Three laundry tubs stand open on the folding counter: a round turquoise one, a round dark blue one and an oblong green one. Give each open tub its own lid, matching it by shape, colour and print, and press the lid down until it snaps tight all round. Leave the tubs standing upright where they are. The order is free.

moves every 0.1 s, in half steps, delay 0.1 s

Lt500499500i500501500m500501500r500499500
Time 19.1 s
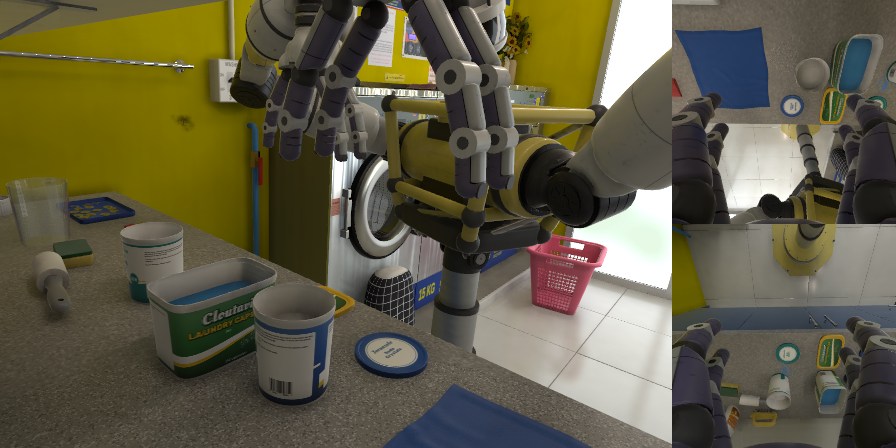C517 R489529500500600500573500431202t529383735i529616735m471616735r471384735e440498594 L514515370500600500427500569202t529617735i529383734m471383734r471617734e631450374

L498506508t500488500i500512500m500512500r500488500
L492514521t500488500i500512500m500512500r500488500
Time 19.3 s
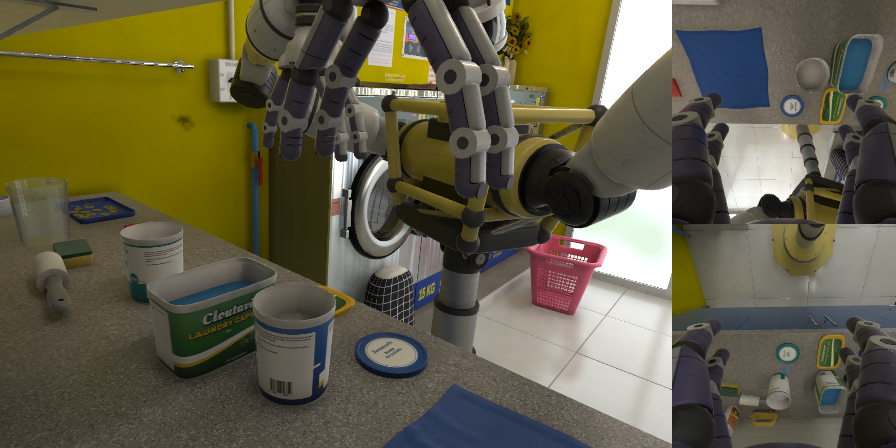C517 R489529500500600500573500431202t529383735i529616735m471616735r471384735e440498594 L514515370500600500427500569202t529616735i529384735m471384735r471616735e631450374

L486532536t500490500i500511500m500511500r500489500
L481548547t500494500i500511500m500511500r500489500e487506495
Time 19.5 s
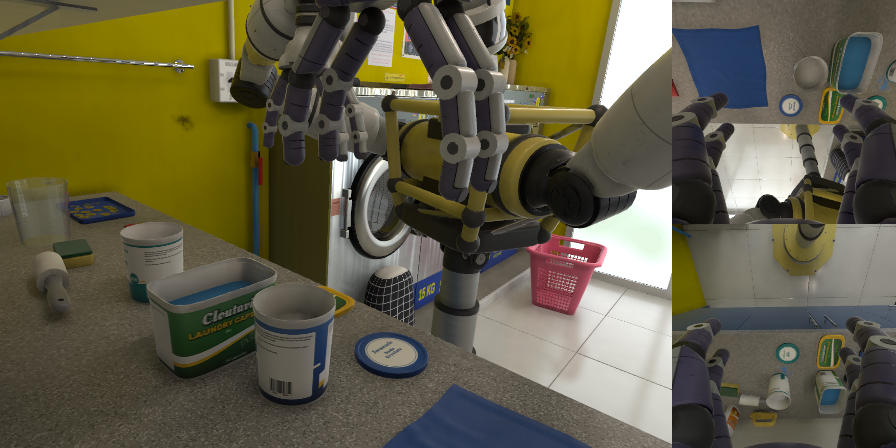C517 R489529500500600500573500431202t529383735i529616735m471616735r471384735e440498594 L513517373500600500427500569185t529605735i529395735m471395735r471605735e630450374

L478566557t500495500i500511500m500511500r500489500e480524474
L475572562t500495500i500511500m500511500r500489500e478524475
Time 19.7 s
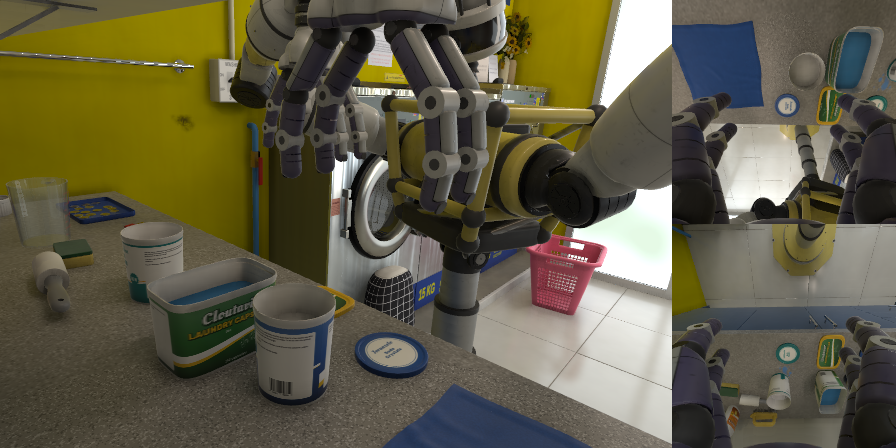C517 R489529500500600500573500431202t529383735i529616735m471616735r471384735e440498594 L511523378501600499427501569174t529601735i529402735m471402735r471598735e629450374

L474576568t500493500i500511500m500511500r500489500e472518481
L472576574t500492500i500511500m500511500r500489500e466528475
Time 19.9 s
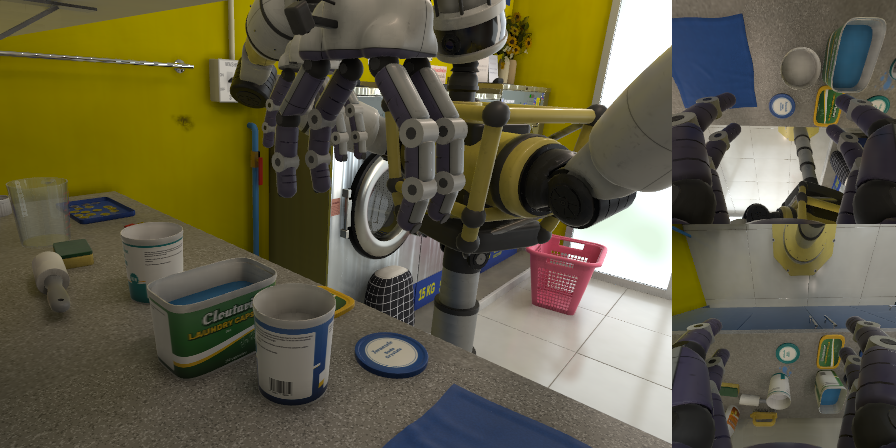C517 R489529500500600500573500431202t529383735i529616735m471616735r471384735e440498594 L509531384501600499427501569164t529598735i529408735m471408735r471592735e626452372

L471576573t500492500i500511500m500511500r500489500e462526478
L468578569t500492500i500511500m500511500r500489500e458522484
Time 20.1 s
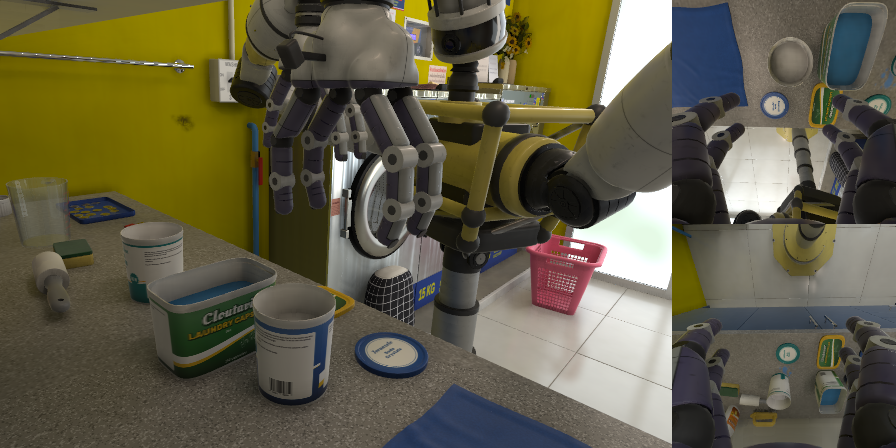C517 R489529501500600500573500431202t529383735i529616735m471616735r471384735e440498594 L506538392501600498427502569151t529592735i529416735m471416735r471584735e622454370

L470574571t500491500i500511500m500511500r500489500e455528478
L472574574t500491500i500505500m500505500r500495500e453528481
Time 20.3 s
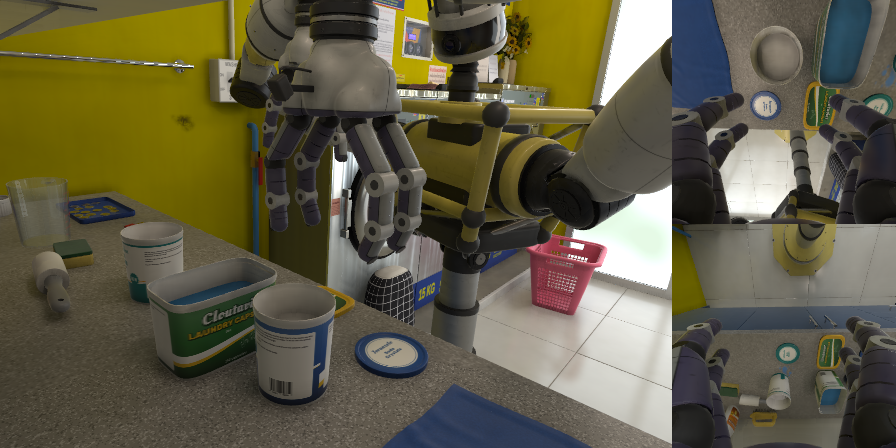C517 R489529500500600500573500431202t529383735i529616735m471616735r471384735e440498594 L503546399501600498427502569139t529587735i529422735m471422735r471577735e617455370

L472576574t500491500i500504500m500504500r500496500e448534478
L473576577t500490500e443534483
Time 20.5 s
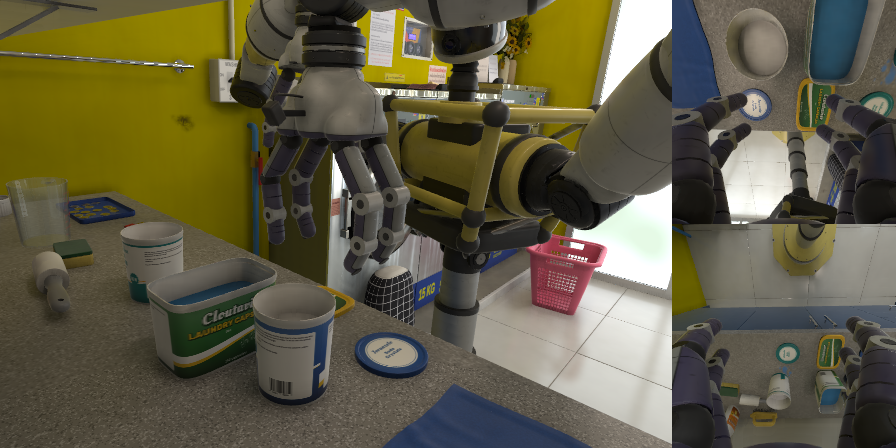C517 R489529500500600500573500431202t529383735i529616735m471616735r471384735e440498594 L500554406501600498427502569129t529581735i529426735m471426735r471574735e611457368

L472570574t500499500i500507500m500507500r500493500e443536483
L475562566t500490499i500522498m500522498r500478498e445538484
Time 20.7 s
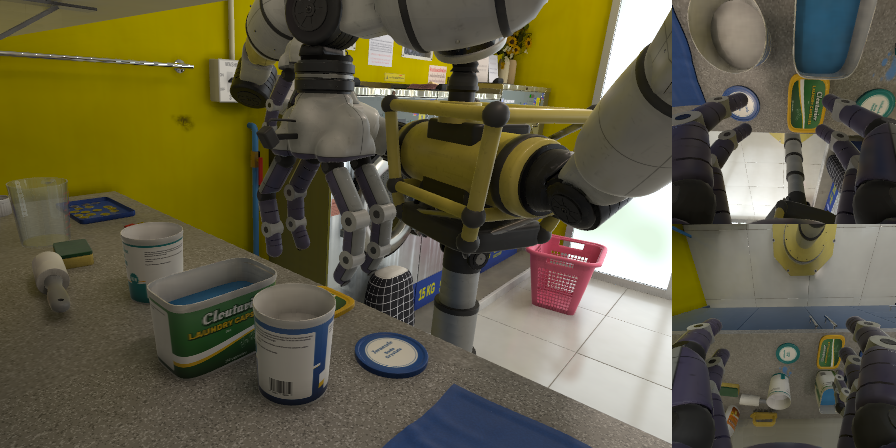C517 R489529500500600500573500431202t529383735i529616735m471616735r471384735e441498594 L497562414502600498427502569121t529574735i529428735m471428735r471572735e604460367

L476556560t500499500i500503500m500503500r500498500e448544478
L478548552t500498500i500493500m500493500r500507500e452546479
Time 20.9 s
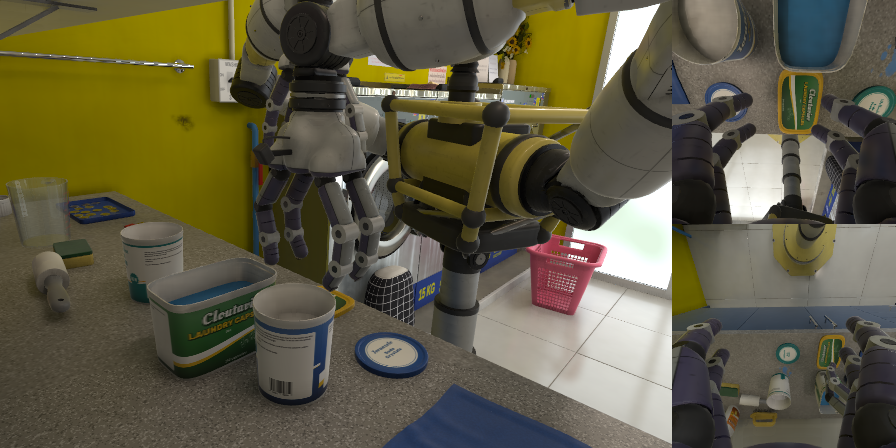C517 R489529500500600500573500431202t529383735i529616735m471616735r471384735e440498594 L494568421501600498427502569105t529571735i529440734m471440734r471560734e597463367

L484538539e466534487
L489532526r500506500
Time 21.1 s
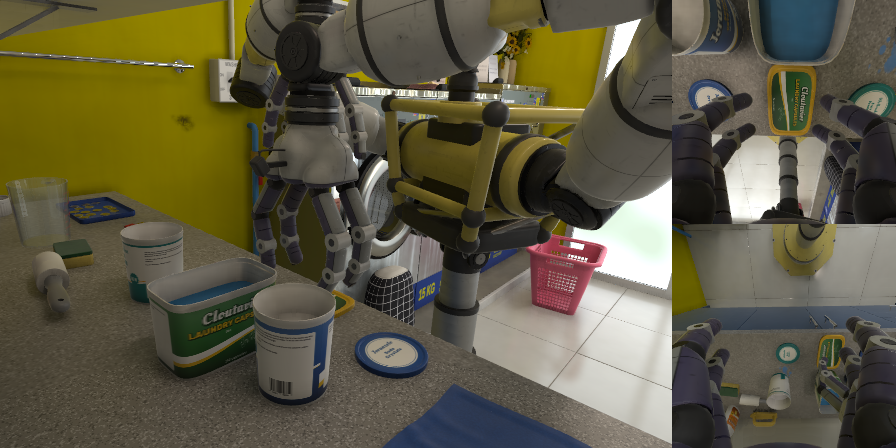C517 R489529500500600500573500431202t529383735i529616735m471616735r471384735e440498594 L492573426501600499427502569114t529572735i529432735m471432735r471568735e591466366

L494520515
hold
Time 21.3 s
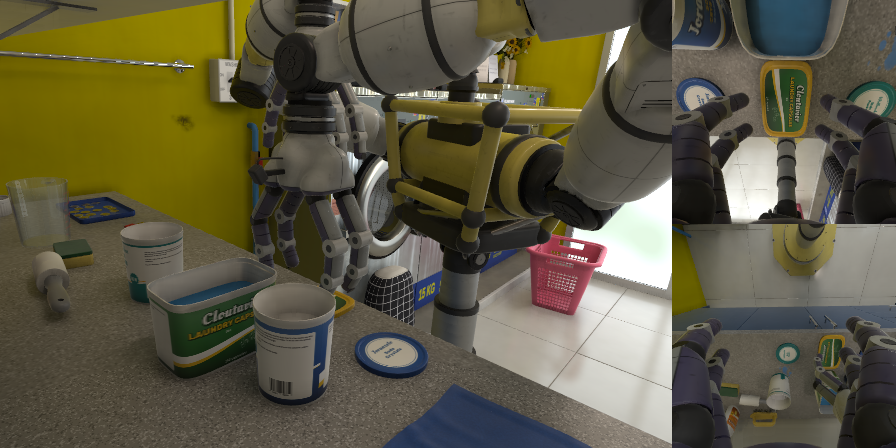C517 R489529500500600500573500431202t529383735i529616735m471616735r471384735e441498594 L491576429501600499427501569117t529572735i529429734m471429734r471571734e588468366

hold
L500500500
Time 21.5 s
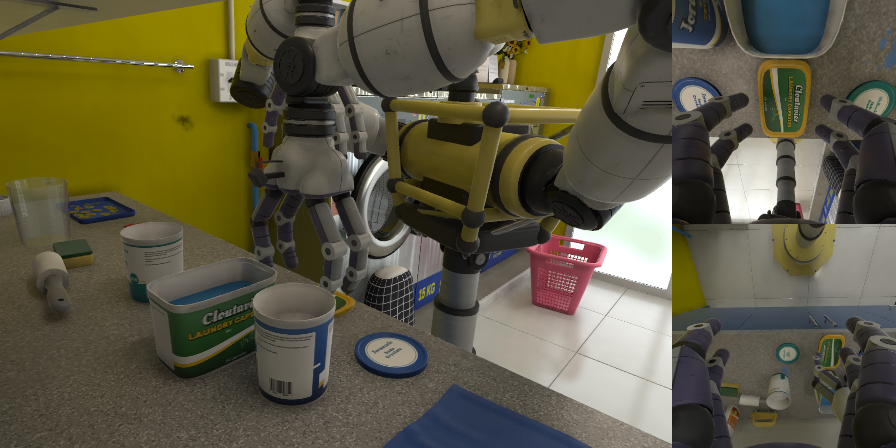C517 R489529500500600500573500431202t529383735i529616735m471616735r471384735e440498594 L491576429501600500427501569117t529572735i529429734m471429734r471571735e587468366

hold
hold
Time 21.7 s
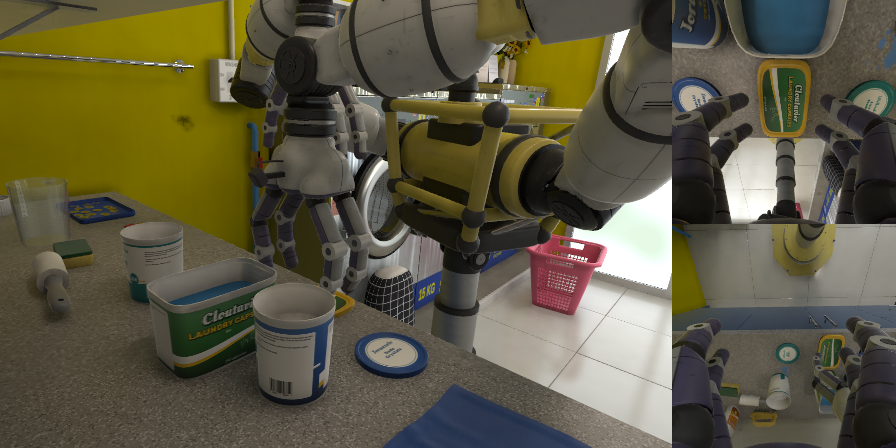C517 R489529500500600500573500431202t529383735i529616735m471616735r471384735e440498594 L491576429500600500427500569117t529572735i529429734m471429734r471571735e588469365

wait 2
L498520499
L498538499
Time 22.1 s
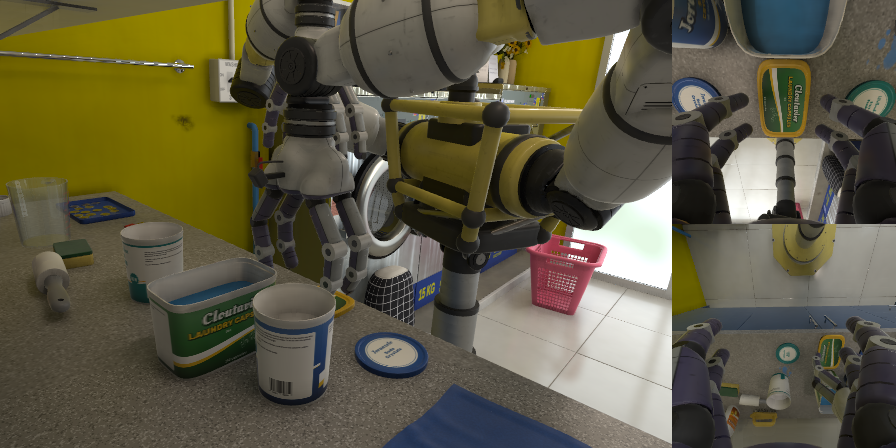C517 R489529500500600500573500431202t529383735i529616735m471616735r471384735e440498594 L491576429500600500427500569117t529572735i529429734m471429734r471571735e588469365

L500548500
L499542502
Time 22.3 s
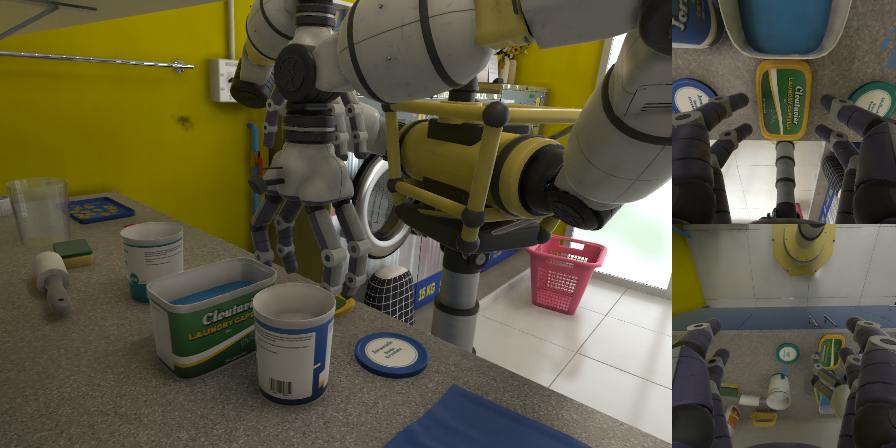C517 R489529500500600500573500431202t529383735i529616735m471616735r471384735e440498594 L491580429500600500427500569117t529572735i529429734m471429734r471571735e586470365

L502530501
L502520501e498512492
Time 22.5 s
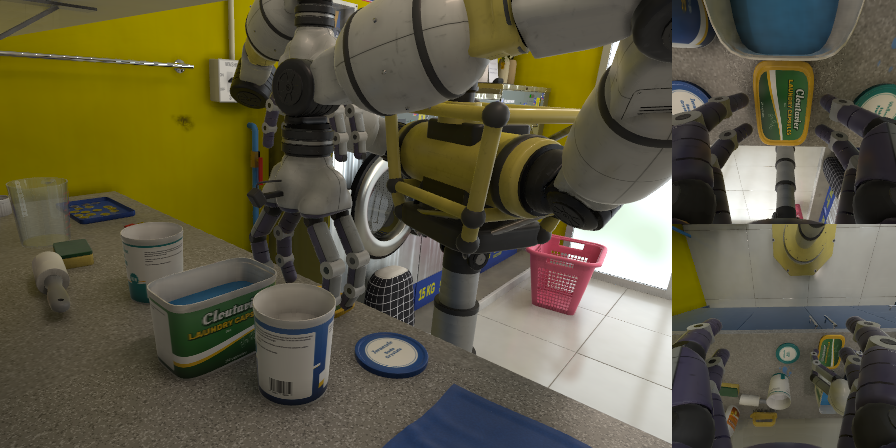C517 R489529500500600500573500431202t529383735i529616735m471616735r471384735e440498594 L491585429501600500427500569117t529572735i529429734m471429734r471571735e585471365

L500510500
hold
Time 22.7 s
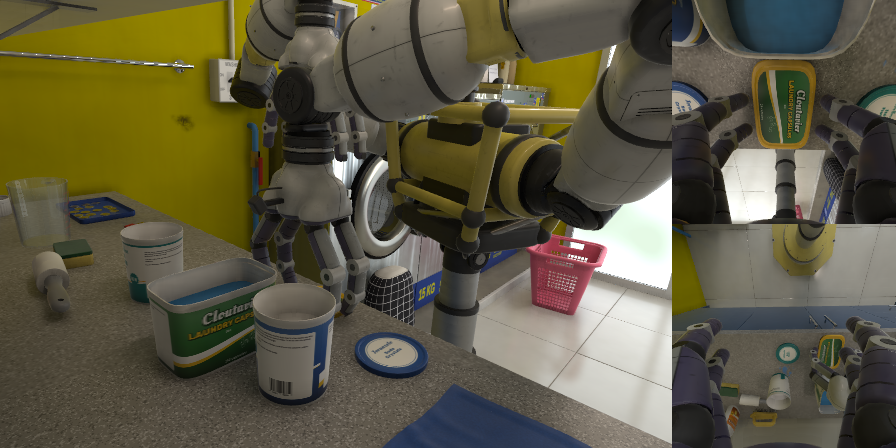C517 R489529500500600500573500431202t529383735i529616735m471616735r471384735e440498594 L491587429500600500427500569117t529572735i529429734m471429734r471571735e584472365

hold
Lt500494500i500506500m500506500r500494500
Lt500488500i500512500m500512500r500488500
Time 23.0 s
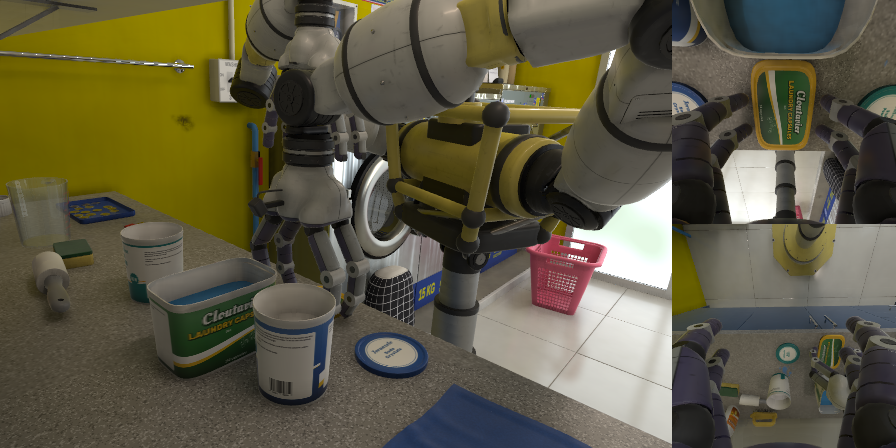C517 R489529500500600500573500431202t529383735i529616735m471616735r471384735e440498594 L491587429500600500427500569117t529572735i529429734m471429734r471571735e584472364

Lt500488500i500512500m500512500r500488500
Lt500488500i500512500m500512500r500488500
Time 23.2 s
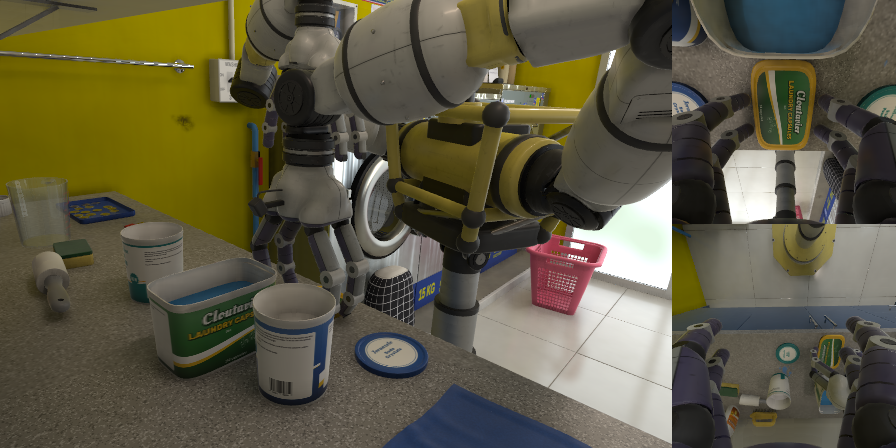C517 R489529500500600500573500431202t529383735i529616735m471616735r471384735e440498594 L491587429500600500427500569106t529566735i529434734m471434734r471566735e584472364

Lt500500499i500501500m500501500r500499500
Lt500497499i500506499m500506499r500495499
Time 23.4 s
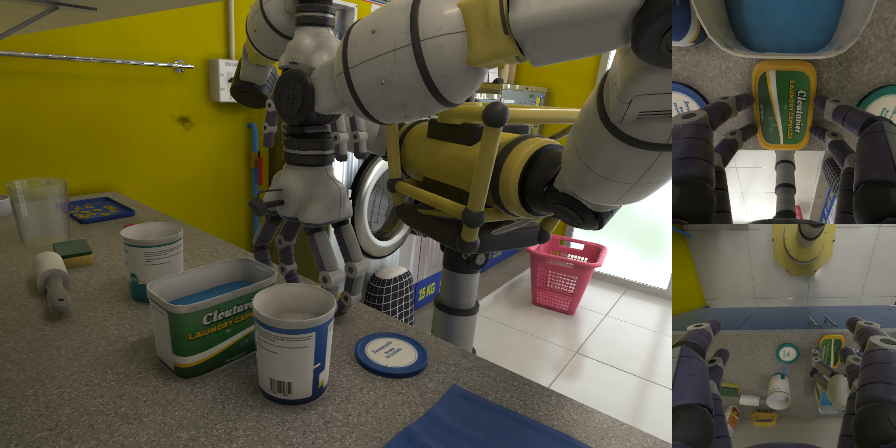C517 R489529500500600500573500431202t529383735i529616735m471616735r471384735e440498594 L491587429500600500427500569093t529559735i529440734m471440734r471560735e585472364

Lt500494499i500510499m500510499r500490499
Lt500491499i500512499m500512499r500488499
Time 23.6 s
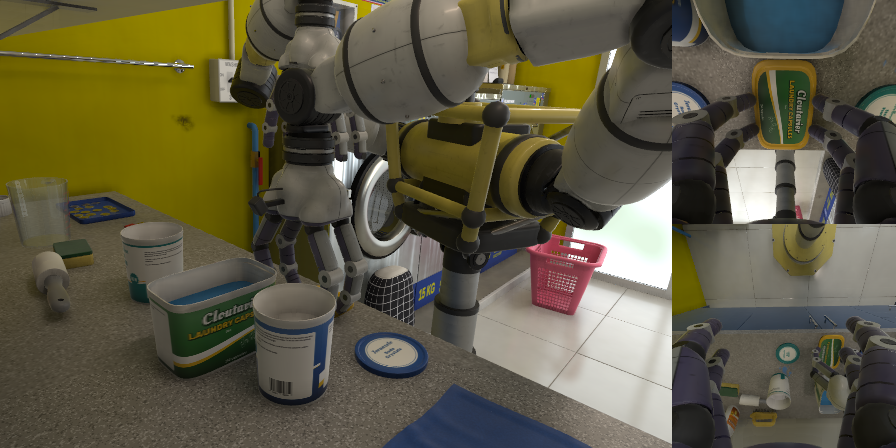C517 R489529500500600500573500431202t529383735i529616735m471616735r471384735e440498594 L491587429500600500427500569092t529559734i529442734m471442734r471559734e585472364

Lt500493499i500510499m500510499r500489499
hold
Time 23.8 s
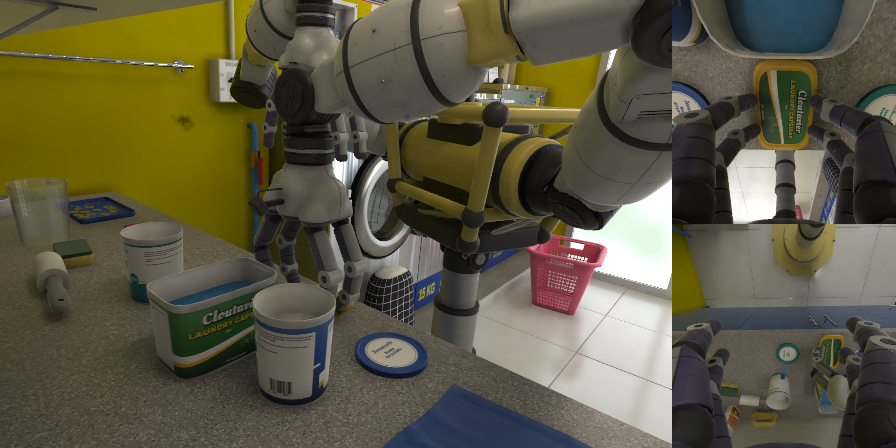C517 R489529500500600500573500431202t529383735i529616735m471616735r471384735e440498594 L491587429500600500427500569082t529553734i529445734m471445734r471557734e585472364

hold
L500500500
L500496500
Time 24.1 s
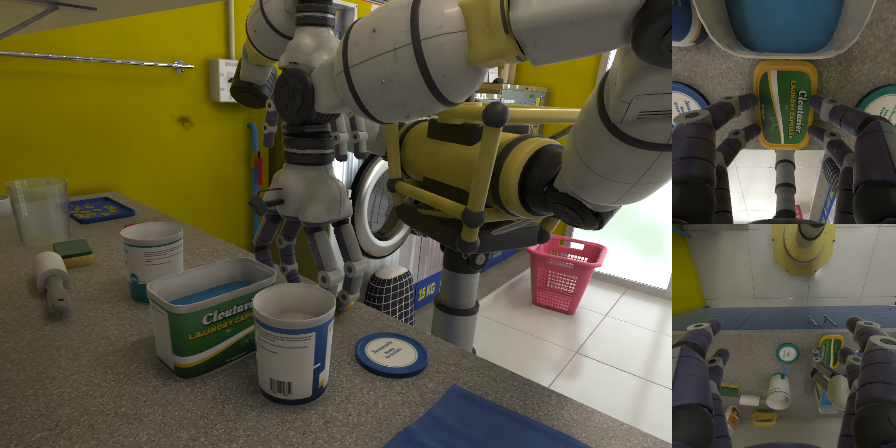C517 R489529500500600500573500431202t529383735i529616735m471616735r471384735e440498594 L491587429500600500427500569082t529553734i529445734m471445734r471557734e585472364

L503484502
L509470508
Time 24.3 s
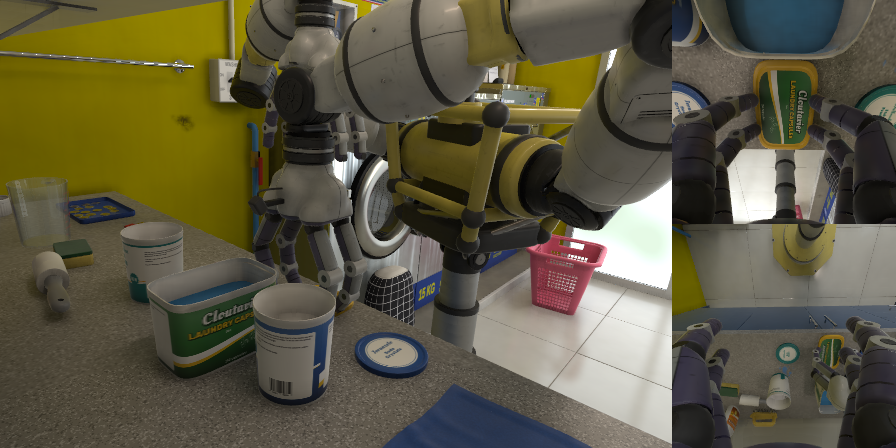C517 R489529500500600500573500431202t529383735i529616735m471616735r471384735e440498594 L491586429500600500427500569082t529553734i529445734m471445734r471557734e585472364

L516452516
L519438523
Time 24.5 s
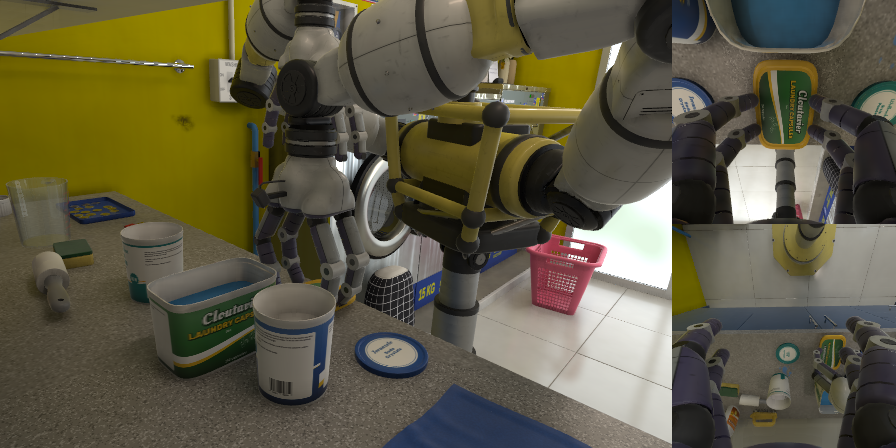C517 R489529500500600500573500431202t529383735i529616735m471616735r471384735e440498594 L492583430500600500427500569082t529553734i529445734m471445734r471557734e586471365

L518420525500500500500e524472510
L515406518502500501500e528476507
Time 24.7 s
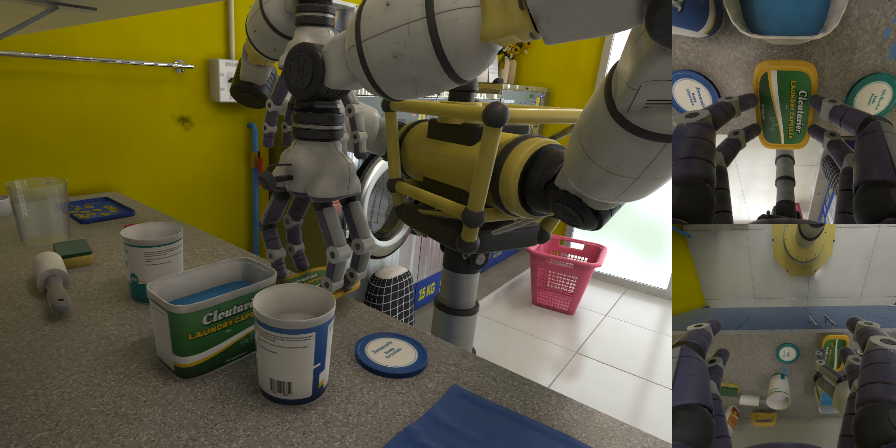C517 R489529500500600500573500431202t529383735i529616735m471616735r471384735e440498594 L494576433499600500427499569082t529553734i529445734m471445734r471557734e589468366

L503402499e527480505
L486404480504500500500
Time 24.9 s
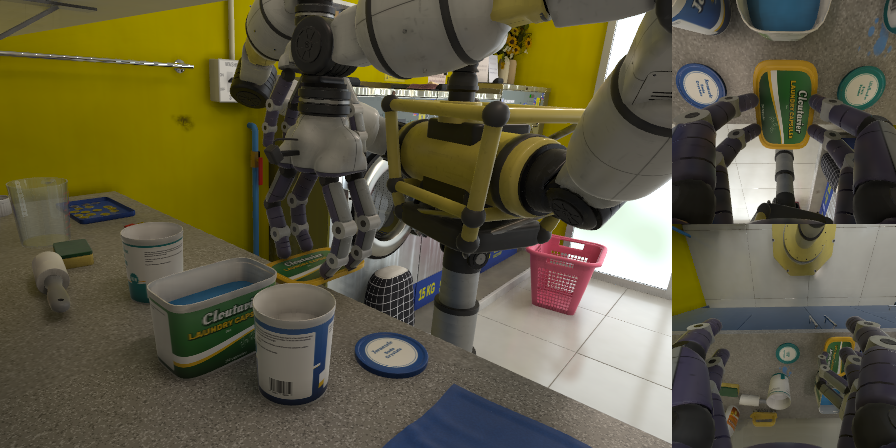C517 R489529500500600500573500431202t529383735i529616735m471616735r471384735e440498594 L496566434498600501428498569082t529553734i529445734m471445734r471557734e592465366

L460426458504500500500
L441448439504500500500
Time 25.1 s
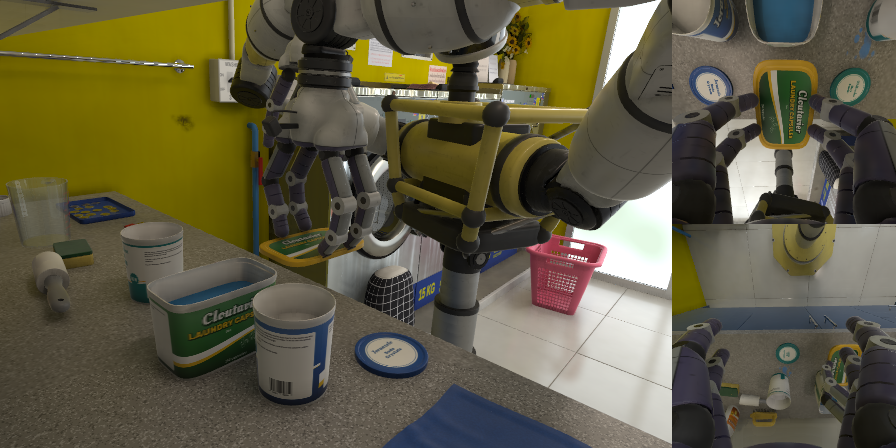C517 R489529500500600500573500431202t529383735i529616735m471616735r471384735e440498594 L494556432497600502428496569082t529553734i529445734m471445734r471557734e595464367

L430470426502500501500e477516496
L429480421502500501500e474520494
